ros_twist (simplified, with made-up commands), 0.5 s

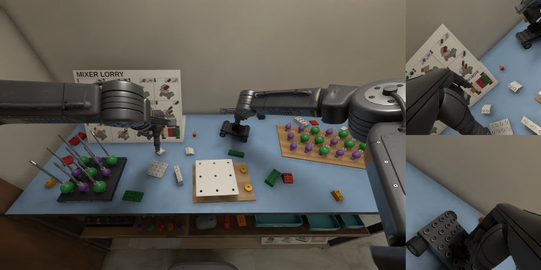R 653 -153 61, 2 -1 -100, 98 -20 2, 0, tips 18 37 68, 15 37 103, 5 36 63, -8 34 56, -19 33 50. L 455 127 187, 0 0 -100, -100 0 0, 61, tips 13 11 103, 13 -89 104, 5 -37 62, -8 -33 56, -18 -32 50. Base. Head 0 46. Camera 131 1 523, 70 0 -72, 0 -100 0

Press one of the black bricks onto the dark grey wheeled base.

right_twist: {linear: {x: -0.001, y: 0.001, z: 0.006}, angular: {x: -0.01, y: 0.01, z: 0.00}}
right_gripper: {position: 0.000}
right_thumb: {thumb_x: 0.000, thumb_y: 0.000, thumb_z: 0.000}
right_index: {index_x: 0.000, index_y: 0.000, index_z: 0.000}
right_middle: {middle_x: 0.000, middle_y: 0.000, middle_z: 0.000}
right_ring: {ring_x: 0.000, ring_y: 0.000, ring_z: 0.000}
right_little: {little_x: 0.000, little_y: 0.000, little_z: 0.000}
left_twist: {linear: {x: 0.000, y: 0.000, z: 0.000}, angular: {x: 0.00, y: 0.00, z: 0.00}}
left_gripper: {position: 0.061}
left_thumb: {thumb_x: 0.000, thumb_y: 0.000, thumb_z: 0.000}
left_index: {index_x: 0.000, index_y: 0.000, index_z: 0.000}
left_middle: {middle_x: 0.000, middle_y: 0.000, middle_z: 0.000}
left_ring: {ring_x: 0.000, ring_y: 0.000, ring_z: 0.000}
left_little: {little_x: 0.000, little_y: 0.000, little_z: 0.000}
cmd_vel: {linear: {x: 0.000, y: 0.000}, angular: {z: 0.000}}
head: {pan: 0.00, tilt: 0.00}
